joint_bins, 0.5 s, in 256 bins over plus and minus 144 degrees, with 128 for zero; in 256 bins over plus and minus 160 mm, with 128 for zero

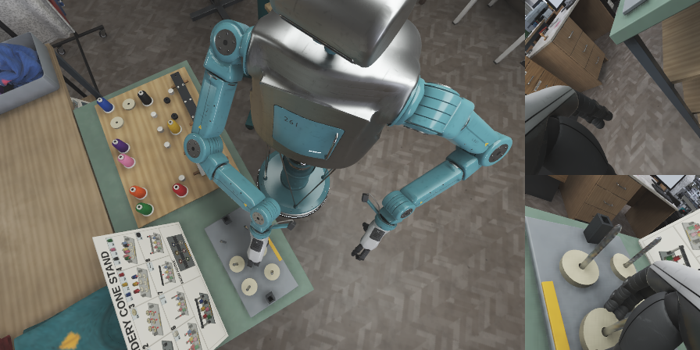R joints 50 11 -75 89 11 -80 72, 481 6 27, 0 0 -100, 100 4 0, 49, tips 15 12 124, 21 75 125, 4 76 125. L joints -31 52 -8 127 7 -48 48, 294 325 -14, 0 0 -100, -100 0 0, 96, tips 15 12 123, 21 -106 124, 4 -106 125. Torso joints 359. Base. Camera 477 44 928, -27 -15 -95, -41 91 -3

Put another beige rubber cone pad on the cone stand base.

130 128 130 133 130 122 127 169 128 120 128 128 137 128 128 137 128 128 128 128 128 128 128 128 255 128 128 128 128 128 128 128 128 128 128 128 128 128
